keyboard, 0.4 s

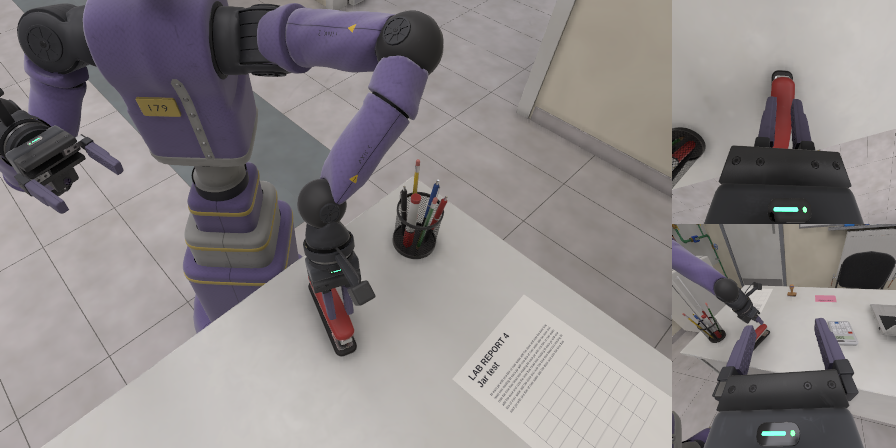R -307 397 373, 82 7 -56, -56 -5 -83, 68. L -5 615 317, 12 92 -37, -95 0 -31, 16. Camera 713, -1 79 61, 100 2 0

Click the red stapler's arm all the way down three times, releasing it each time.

L> a8 r68 w22 z52
